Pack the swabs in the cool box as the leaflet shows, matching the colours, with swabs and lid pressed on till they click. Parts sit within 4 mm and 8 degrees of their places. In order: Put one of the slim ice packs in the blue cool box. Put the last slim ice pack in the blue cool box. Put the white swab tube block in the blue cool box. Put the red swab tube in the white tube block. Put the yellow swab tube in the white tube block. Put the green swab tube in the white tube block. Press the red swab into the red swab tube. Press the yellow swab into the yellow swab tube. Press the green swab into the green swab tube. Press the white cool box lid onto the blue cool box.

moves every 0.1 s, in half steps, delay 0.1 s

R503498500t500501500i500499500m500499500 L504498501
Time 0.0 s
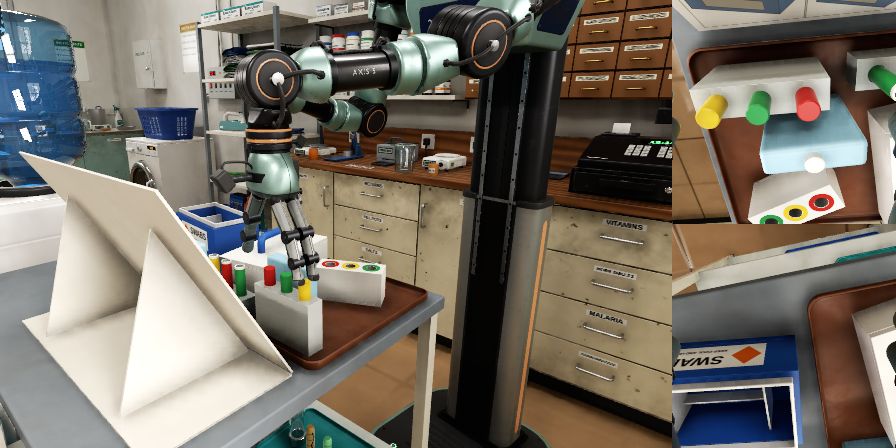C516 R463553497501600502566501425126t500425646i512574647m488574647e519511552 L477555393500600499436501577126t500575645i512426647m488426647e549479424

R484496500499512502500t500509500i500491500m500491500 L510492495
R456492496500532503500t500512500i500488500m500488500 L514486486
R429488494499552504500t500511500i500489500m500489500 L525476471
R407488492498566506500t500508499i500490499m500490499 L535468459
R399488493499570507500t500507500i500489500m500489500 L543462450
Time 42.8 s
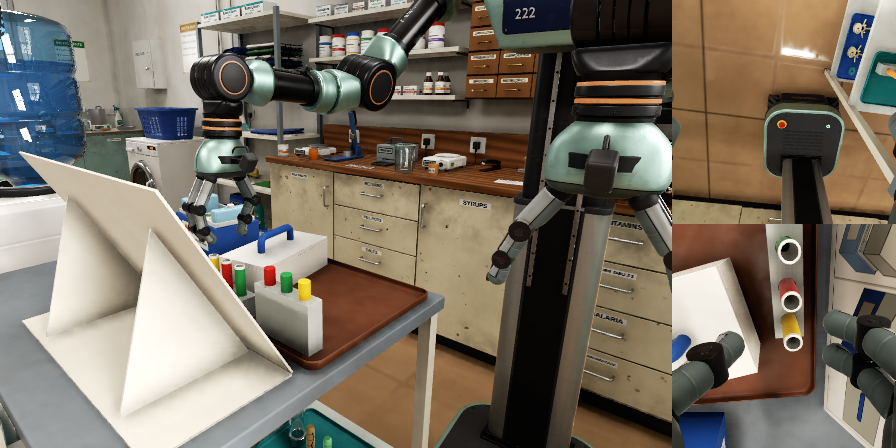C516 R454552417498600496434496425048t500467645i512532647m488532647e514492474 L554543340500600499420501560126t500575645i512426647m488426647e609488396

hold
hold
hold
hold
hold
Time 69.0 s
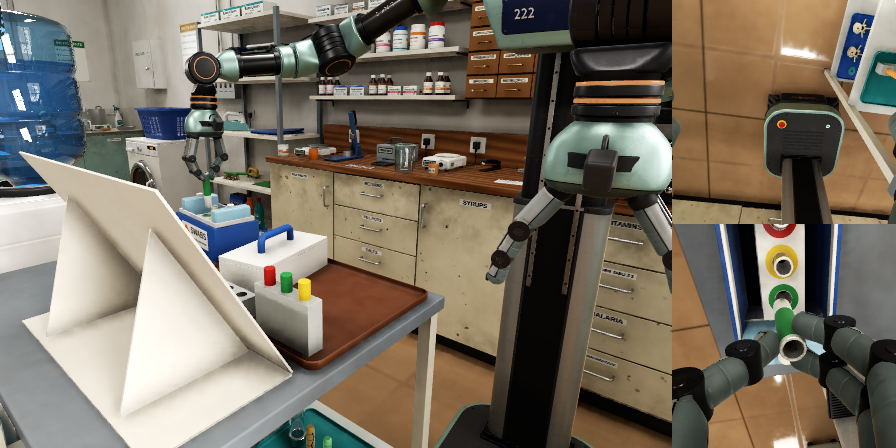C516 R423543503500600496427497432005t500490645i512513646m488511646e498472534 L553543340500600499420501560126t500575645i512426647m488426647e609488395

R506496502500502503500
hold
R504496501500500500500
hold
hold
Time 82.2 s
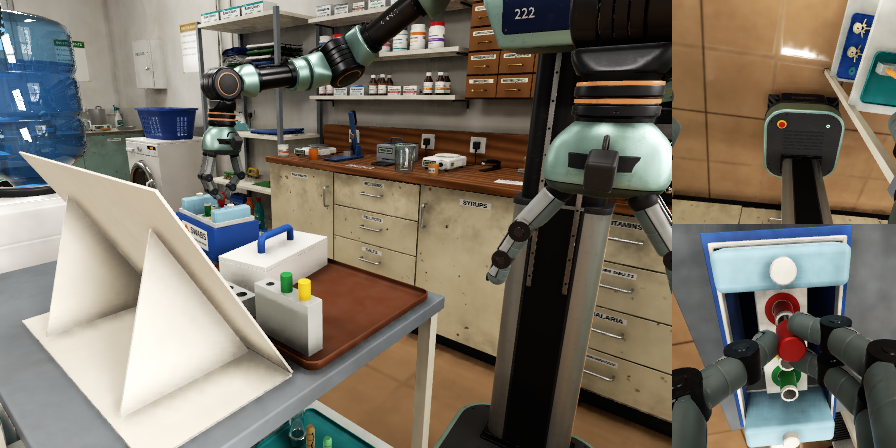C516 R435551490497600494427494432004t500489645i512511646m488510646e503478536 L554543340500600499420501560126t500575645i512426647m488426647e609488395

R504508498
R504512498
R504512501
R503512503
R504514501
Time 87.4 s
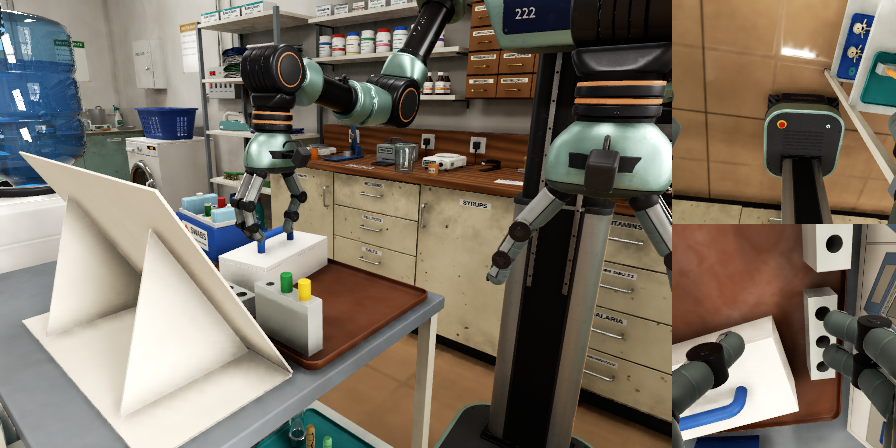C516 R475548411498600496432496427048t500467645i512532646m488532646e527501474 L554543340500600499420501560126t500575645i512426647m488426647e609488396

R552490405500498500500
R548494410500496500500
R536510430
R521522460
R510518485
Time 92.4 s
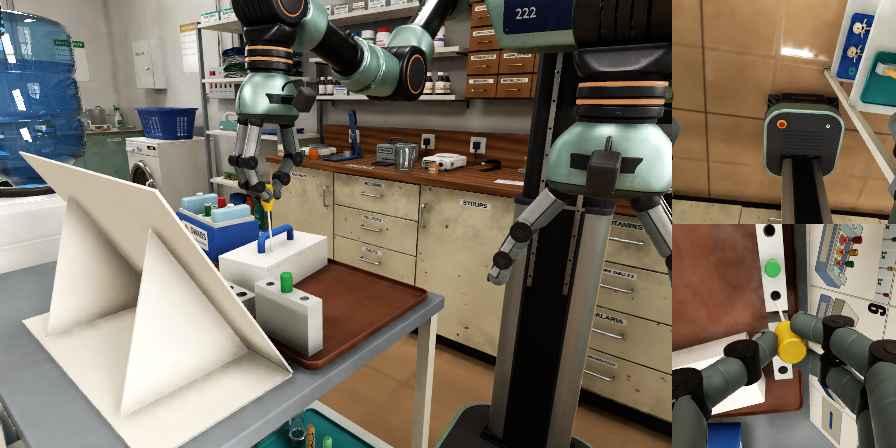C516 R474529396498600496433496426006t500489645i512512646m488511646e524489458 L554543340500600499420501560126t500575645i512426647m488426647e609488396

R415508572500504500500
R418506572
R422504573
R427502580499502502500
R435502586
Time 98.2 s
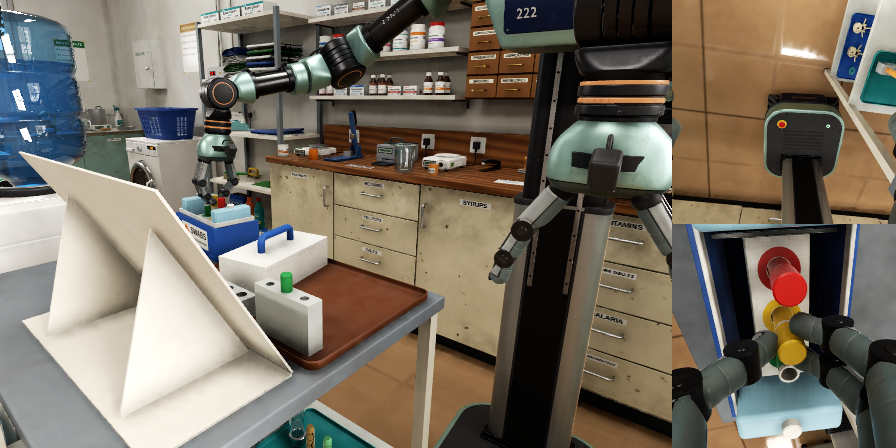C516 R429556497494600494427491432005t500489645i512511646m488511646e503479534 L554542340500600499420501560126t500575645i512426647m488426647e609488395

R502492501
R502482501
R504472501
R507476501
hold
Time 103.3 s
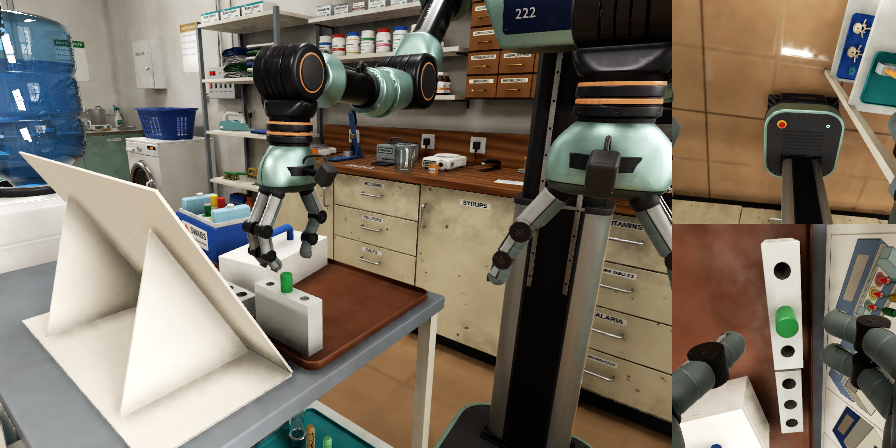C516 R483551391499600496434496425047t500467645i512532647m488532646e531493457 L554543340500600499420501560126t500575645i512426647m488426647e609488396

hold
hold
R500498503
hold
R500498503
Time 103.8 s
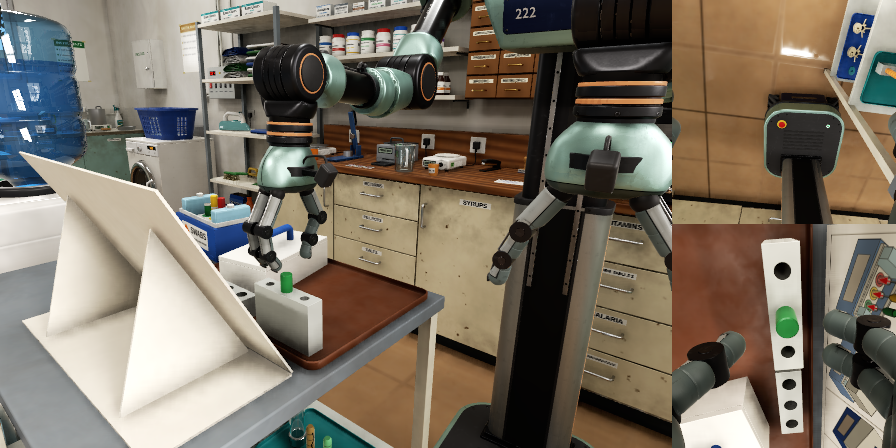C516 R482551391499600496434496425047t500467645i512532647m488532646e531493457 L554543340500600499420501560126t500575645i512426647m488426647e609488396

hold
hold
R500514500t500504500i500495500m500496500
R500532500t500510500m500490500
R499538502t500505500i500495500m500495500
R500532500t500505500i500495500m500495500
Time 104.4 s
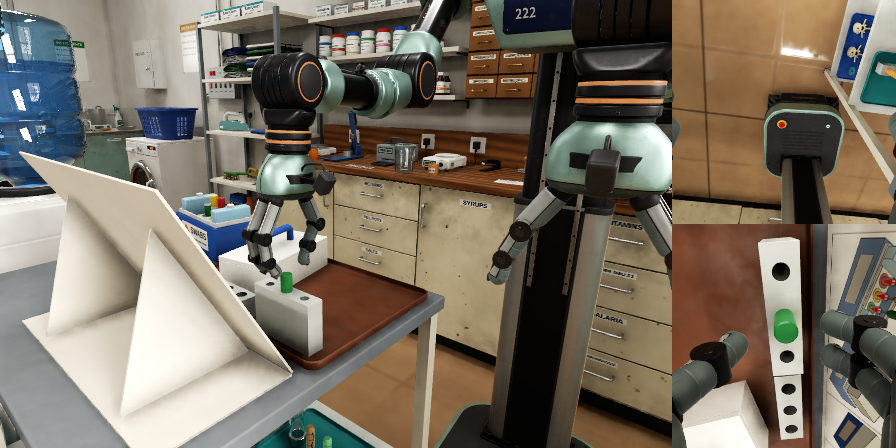C516 R482555391499600496434496425041t500471645i512529647m488529647e530492457 L554543340500600499420501560126t500575645i512426647m488426647e609488396

R502518501t500503500i500495500m500496500
Rt500504499i500498499m500497499
Rt500502500i500497500m500498500
Rt500503499i500497499m500498499
Rt500502501i500497501m500498501
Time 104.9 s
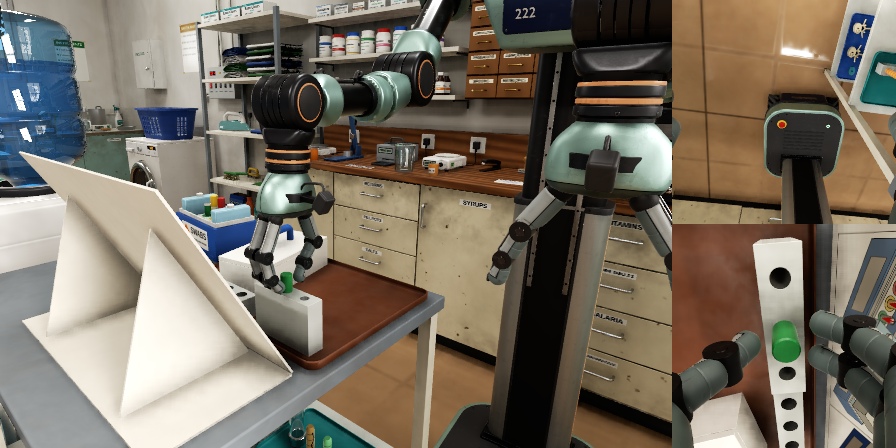C516 R482560391499600496433496425029t500477645i512524646m488522646e530492457 L554543340500600499420501560126t500575645i512426647m488426647e609488396

Rt500504500i500496500m500496500
Rt500503501i500496501
Rt500504500i500495500m500495500
Rt500504500i500495500m500496500
Rt500505500i500494499m500496500
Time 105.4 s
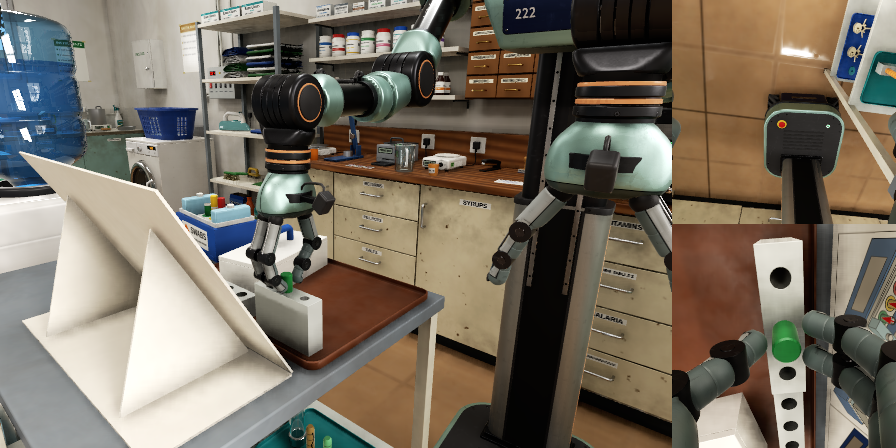C516 R482560391499600496434496425020t500481645i512518647m488519646e530492457 L554543340500600499420501560126t500575645i512426647m488426647e609488396

Rt500505500i500494500m500495500
Rt500505500i500495500
Rt500505500i500495500m500496500
Rt500499500i500500499m500495500
Rt500504498i500497498m500498499
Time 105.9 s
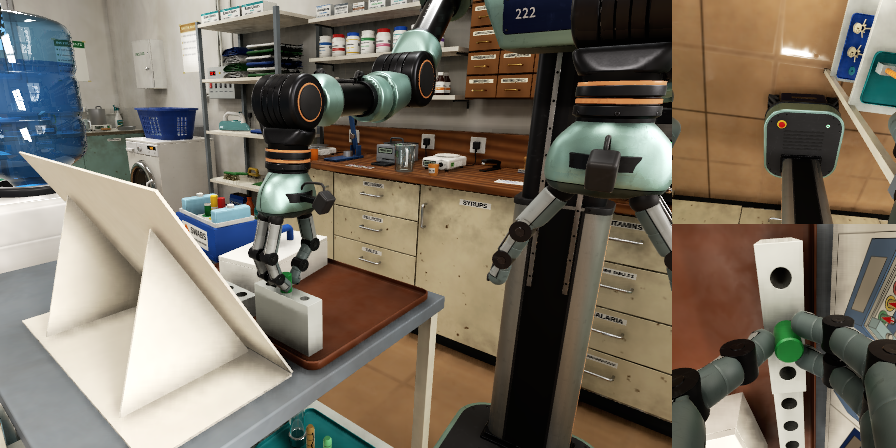C516 R482559391499600496433496425009t500486646i512512647m488513647e530492457 L554543340500600499420501560126t500575645i512426647m488426647e609488396

Rt500510495i500493497m500494497
Rt500515493i500489496m500492496
Rt500511495i500492497m500493497
R502492501t500510496
R502466504
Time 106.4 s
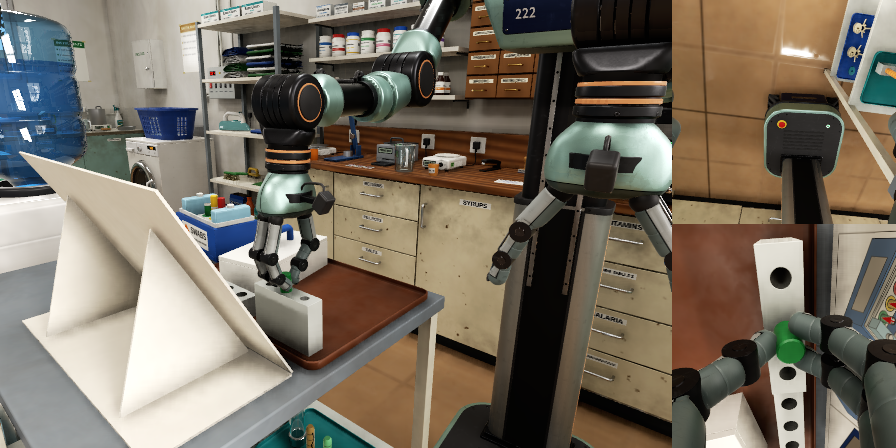C516 R482560391499600496434496425006t500488645i512511646m488512646e530492457 L554543340500600499420501560126t500575645i512426647m488426647e609488396

R500436506
R502410507
R499402510t500511496i500491497m500492497
R480420536t500513494i500490496m500491496
R457452566502502501500t500514494i500489496m500490496
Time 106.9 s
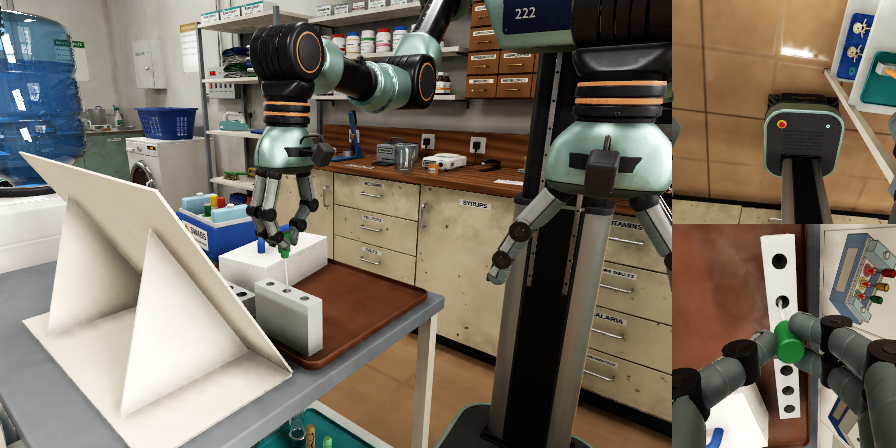C516 R482542392499600495434496425006t500488645i512511646m488512646e530493458 L554543340500600499420501560126t500575645i512426647m488426647e609488396

R440478586
R435490592500502500500
R437496593m500489496
R439494590500502500500
R442494590501504498500
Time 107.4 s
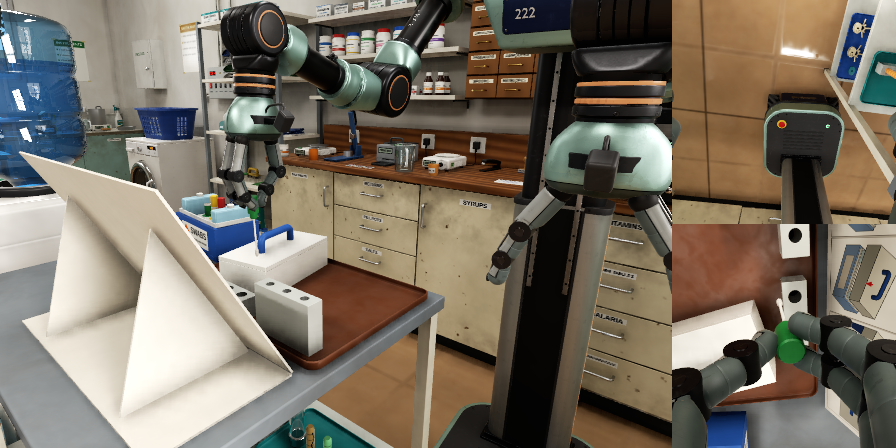C516 R466536412498600496433495426005t500489645i512511646m488512646e520496473 L554543340500600499420501560126t500575645i512426647m488426647e609488396

R445492592
R445488592500502500500
R447486594500502500500
R445486598500502500500
R451486598500502500500
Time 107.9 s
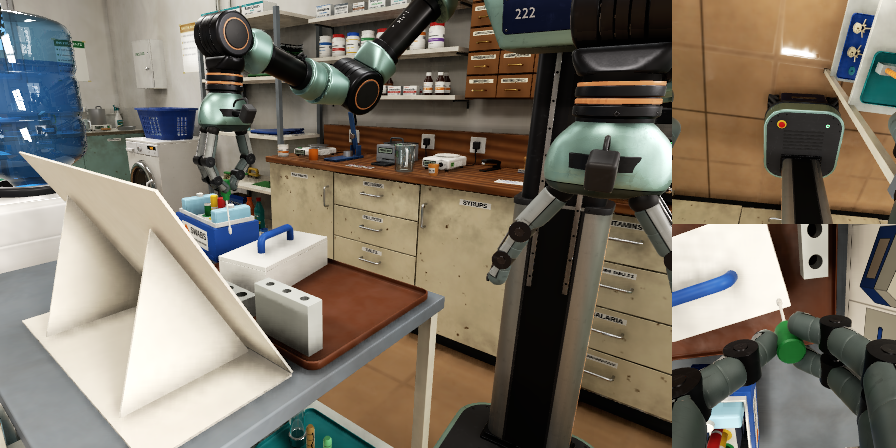C516 R450534436499600496431496428005t500489645i512511646m488512646e508493493 L554543340500600499420501560126t500575645i512426647m488426647e609488396

R455484599500504500500
R459482601
R463480602
R465480599500502500500
R467478601
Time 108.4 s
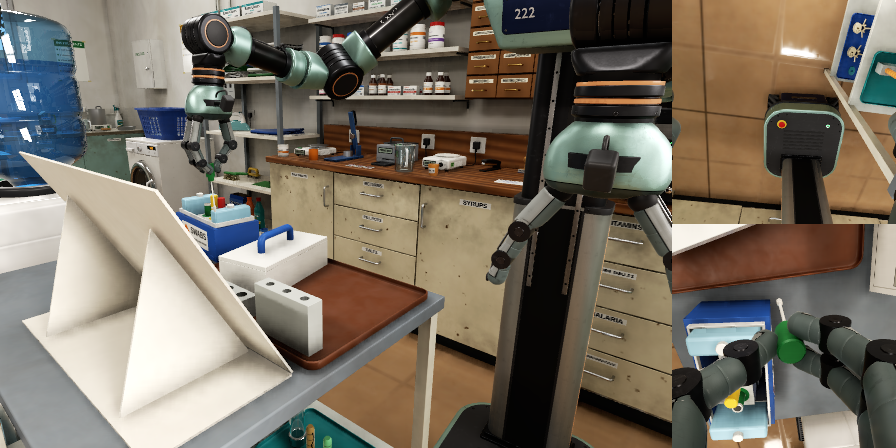C516 R437531463499600496429496429005t500489645i512510646m488512646e500484515 L554543340500600499420501560126t500575645i512426647m488426647e609488396

R470476600502504501500
R469474605
R470476603500502500500
R470492600
R472512592499502502500
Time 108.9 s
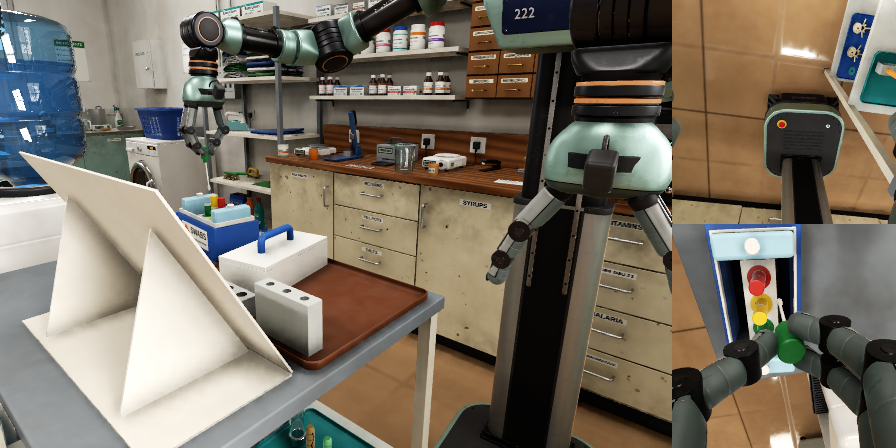C516 R428525489498600497428496431005t500489645i512510646m488512646e496468535 L554543340500600499420501560126t500575645i512426647m488426647e609488395

R482536561
R494546529
R502536507
hold
R506498500
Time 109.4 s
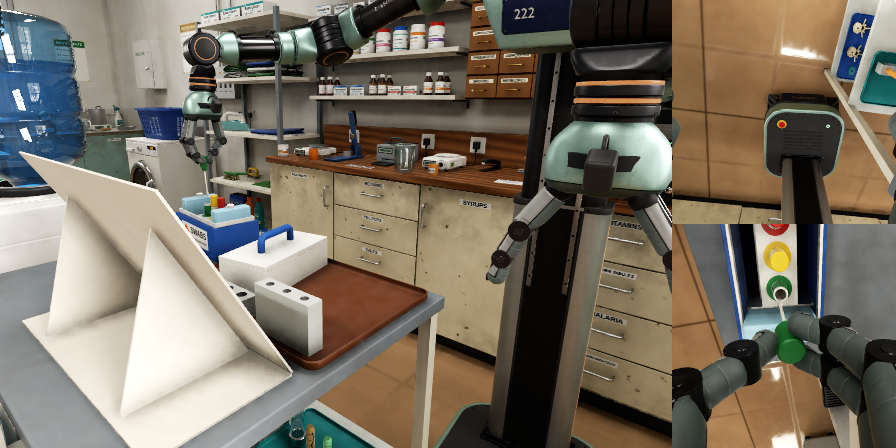C516 R423533503498600496427496432005t500489645i512510646m488512646e497466538 L554543340500600499420501560126t500575645i512426647m488426647e610488395

hold
hold
R506504502499500502500
R506514502498500506500
R506520502
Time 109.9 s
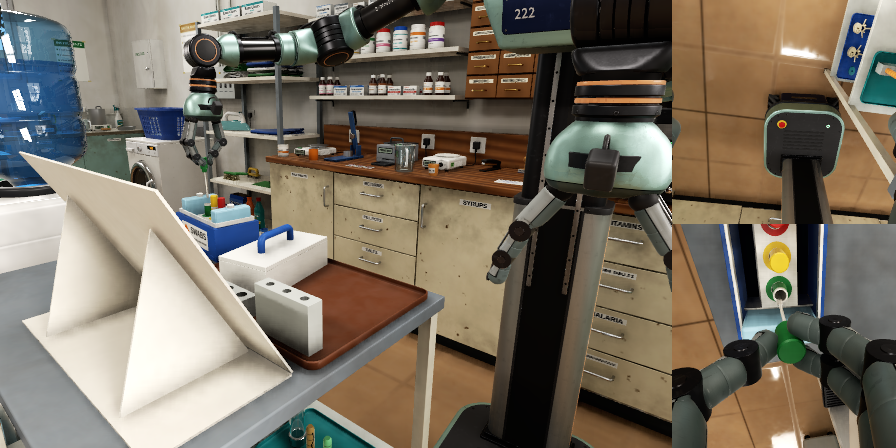C516 R423534503497600496427495432005t500489645i512510646m488512646e497466538 L554543340500600499420501560126t500575645i512426647m488426647e610488395

R506522502
R504534501
R504546501
R504550501
R504548501
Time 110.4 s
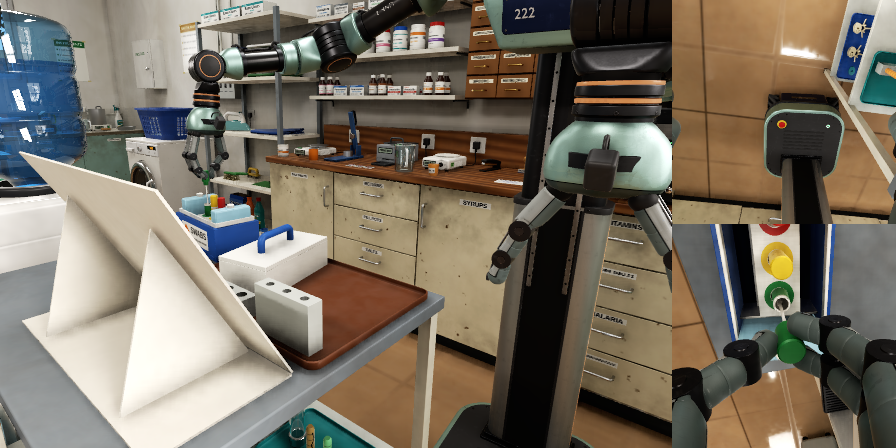C516 R423543503496600495427493432005t500489645i512510646m488512646e498471537 L554543340500600499420501560126t500575645i512426647m488426647e609488395

R504534501
R506520500
hold
hold
hold
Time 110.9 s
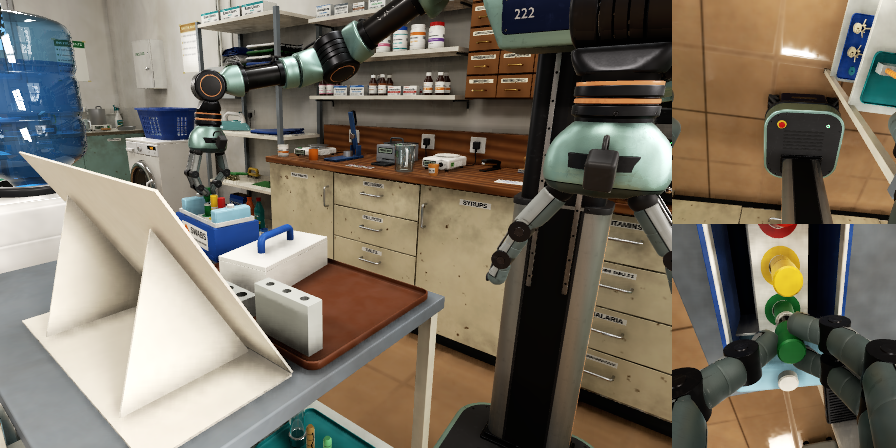C516 R423552503496600495427493432005t500489645i512510646m488512646e500476533 L554543340500600499420501560126t500575645i512426647m488426647e610488395

Rt500513494i500490496m500488495
hold
hold
R506496500
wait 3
R503498500
R503502500
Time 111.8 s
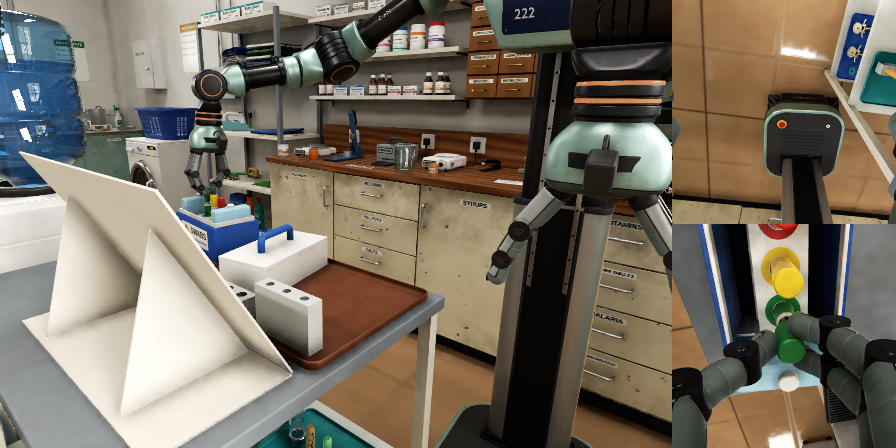C516 R423551503495600495427493432005t500489645i512510646m488512646e500476533 L554543340500600499420501560126t500575645i512426647m488426647e609488395

R503506500
R503508500
R503510500
R504512501
R503512503
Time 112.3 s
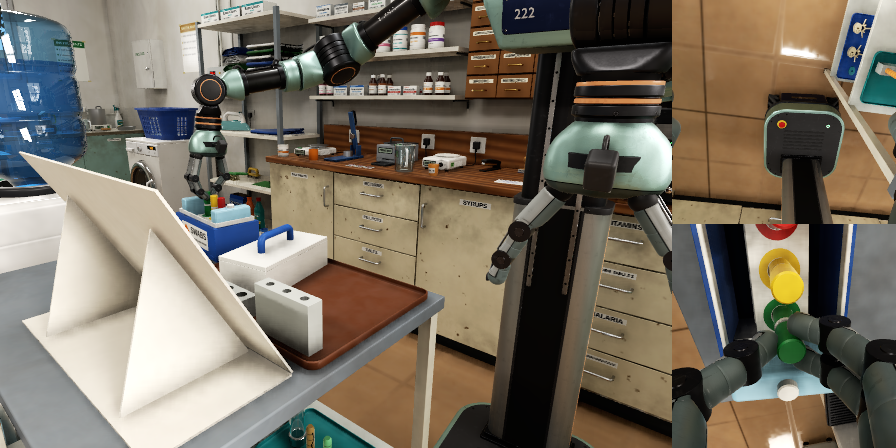C516 R423554503495600495427493432005t500489645i512510646m488512646e500477531 L554543340500600499420501560126t500575645i512426647m488426647e609488395

R503514503
R504512501
R504508501
R503500500
R503490500
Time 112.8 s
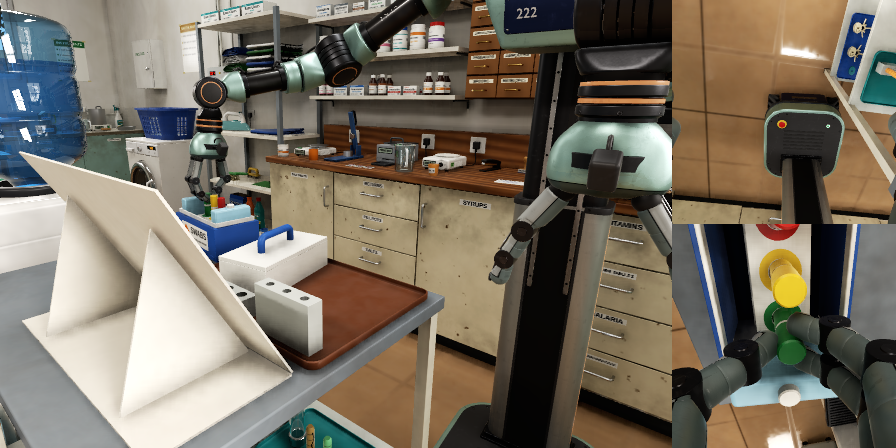C516 R423555503495600495427493432005t500489645i512510646m488511646e500478530 L554543340500600499420501560126t500575645i512426647m488426647e609488395

R503480500
R503472500
R506476500
hold
hold
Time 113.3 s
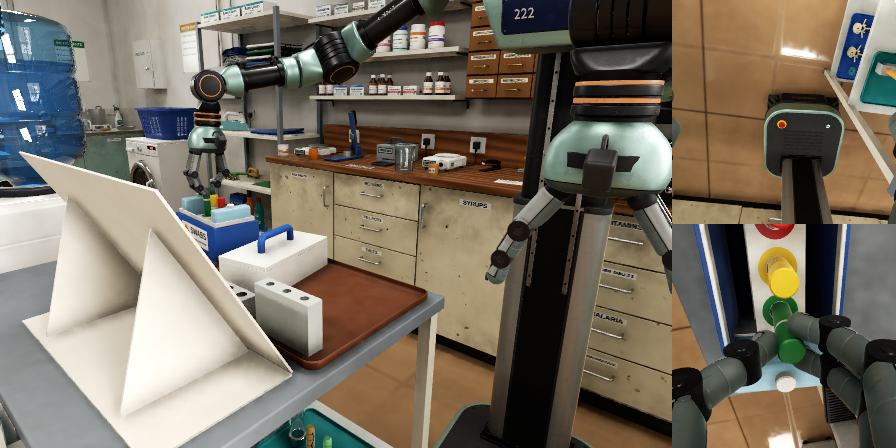C516 R423551503495600495427493432005t500489645i512510646m488511646e500476532 L554542340500600499420501560126t500575645i512426647m488426647e609488395

hold
hold
hold
hold
R504508501
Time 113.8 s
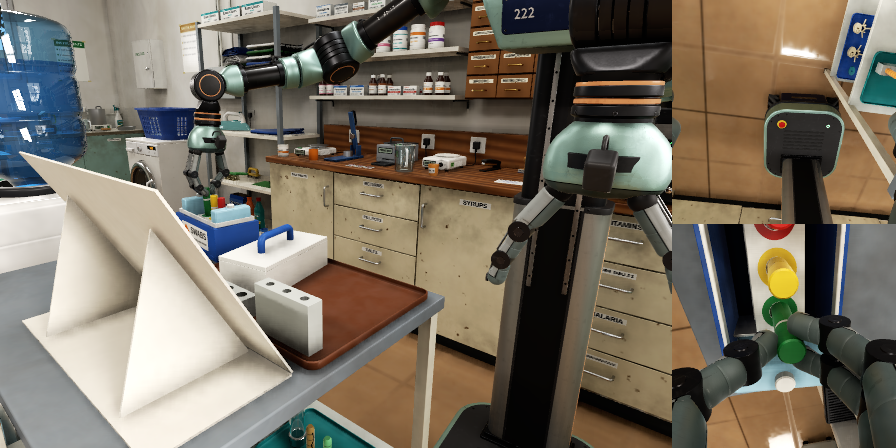C516 R423552503496600495427493432005t500489645i512510646m488511646e500476532 L553543340500600499420501560126t500575645i512426647m488426647e609488395

R503518500t500509496i500493497m500491496
R503516500t500503499i500498499m500497499
Rt500499500i500501500m500501500
Rt500498500i500502500m500502500
Rt500497500i500503500m500503500
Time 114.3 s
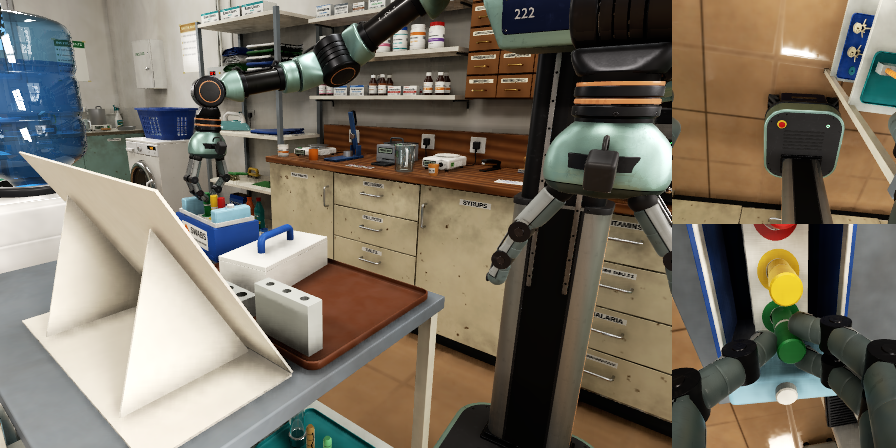C516 R423555503496600495427493432007t500487645i512511646m488513646e500478530 L554543340500600499420501560126t500575645i512426647m488426647e609488395

Rt500496500i500505500m500504500
Rt500490500i500511500m500510500
Rt500492500i500510500
Ri500506500m500505500
hold
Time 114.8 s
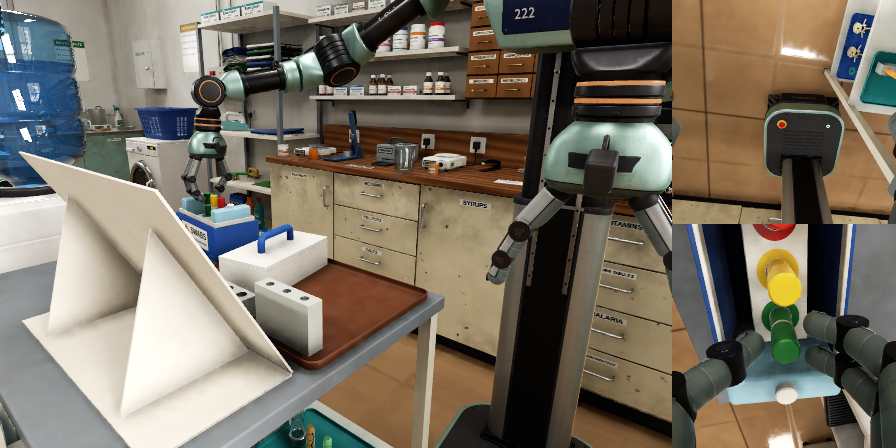C516 R423555503495600495427493432026t500478645i512521646m488522646e500478530 L554543340500600499420501560126t500575645i512426647m488426647e609488395

hold
hold
R506466500
R512440492499496502500t500495500i500505500m500505500
R534450469502468501500t500487500i500513500m500513500
R559478443504438501500t500486500i500515500m500514500
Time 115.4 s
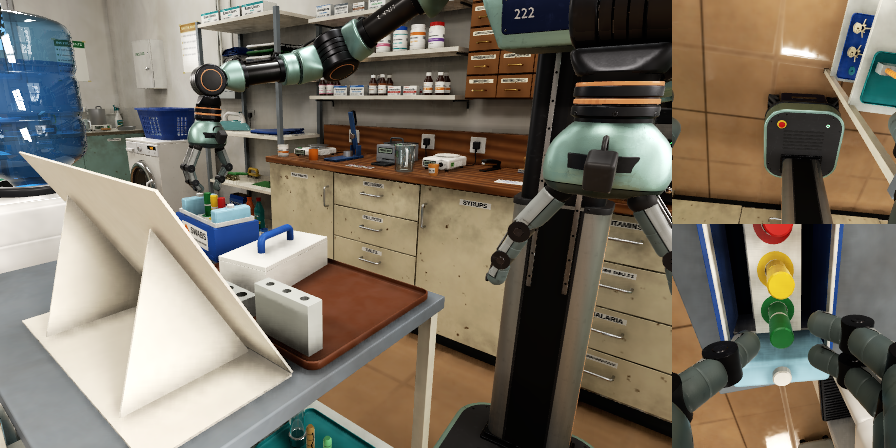C516 R424547501495600495430493429032t500475645i512524646m488524646e500474535 L553543340500600499420501560126t500575645i512426647m488426647e609488395

R571494426506422500500t500489500i500511500
R574500419506416500500
R574502419506418500500
R576500417506418500500
R574492419506420500500
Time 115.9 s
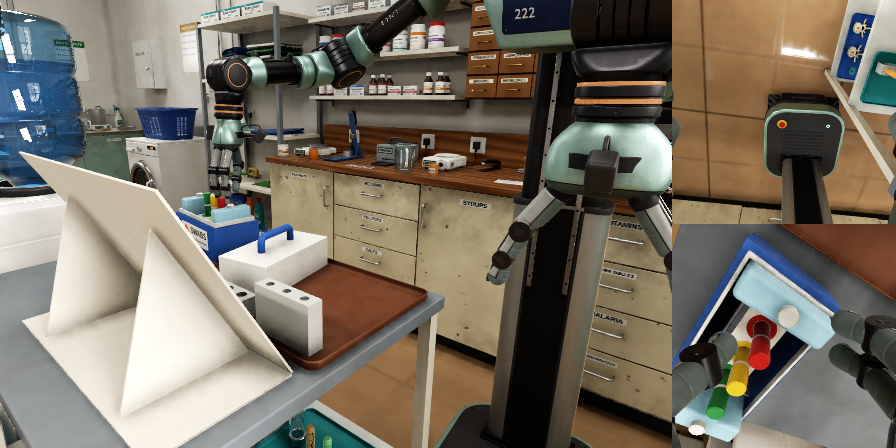C516 R442547481497600498494497400057t500462645i512536646m488536646e503479536 L554543340500600499420501560126t500575645i512426647m488426647e609488395

R574486419504420498500
R573484420504420498500
R572482422504420498500
R572480419504418498500
R567484421503422497500
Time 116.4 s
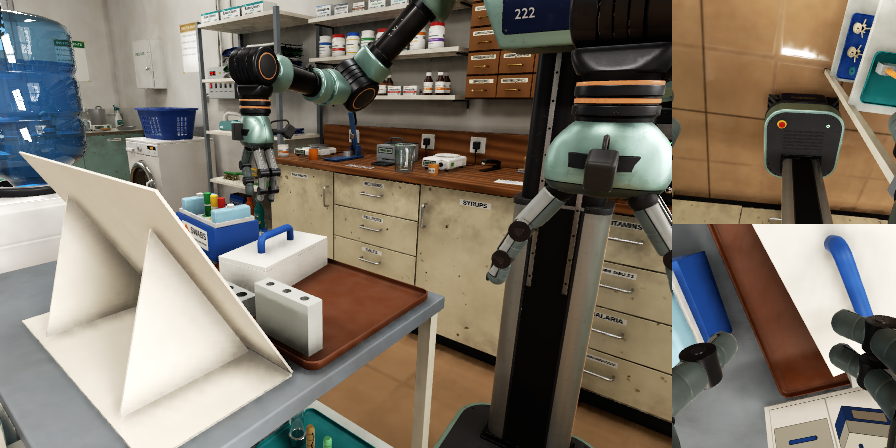C516 R460544459499600501564501423057t500462645i512537646m488536646e510492524 L554543340500600499420501560126t500575645i512426647m488426647e609488395

R549502442503444497500
R531518466501466498500
R516516487500486500500
R507506498
hold
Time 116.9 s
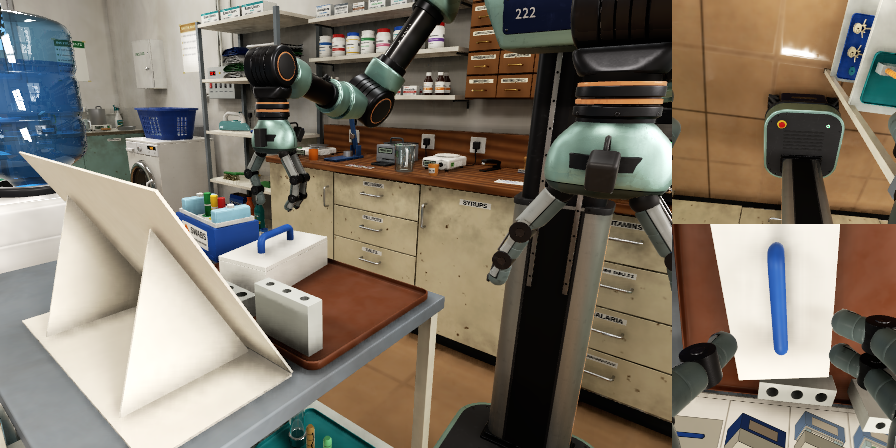C516 R469545448500600502587501451057t500462645i512537646m488536646e518501511 L554543340500600499420501560126t500575645i512426647m488426647e609488396

R502498501500500500500
hold
R503500500t500504500i500496500m500496500
R500516503t500512500i500488500m500489500
R498536506502502501500t500505500i500496500m500496500
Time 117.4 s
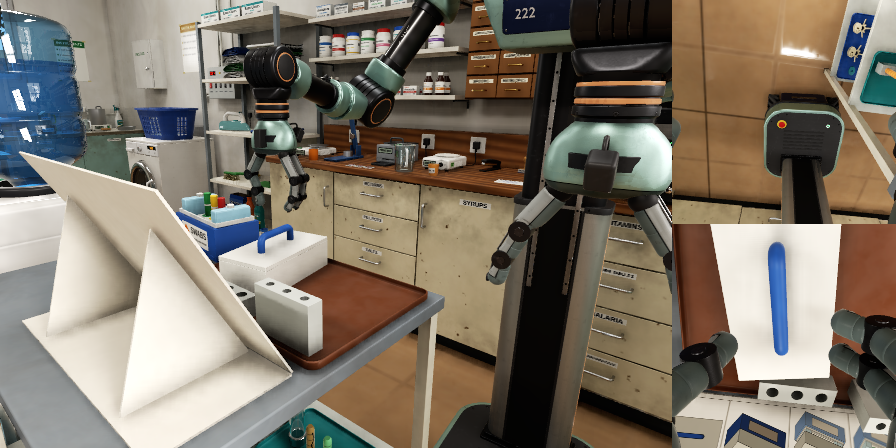C516 R469546447500600502587501451055t500464645i512535646m488535646e518501511 L554543340500600499420501560126t500575645i512426647m488426647e609488396

R498546506i500498500m500498500
R500546503t500504500i500495500m500495500
R503542500t500510498i500493499m500493499
R503534500t500503500i500497500m500497500
R503520500t500504499i500496499m500496499
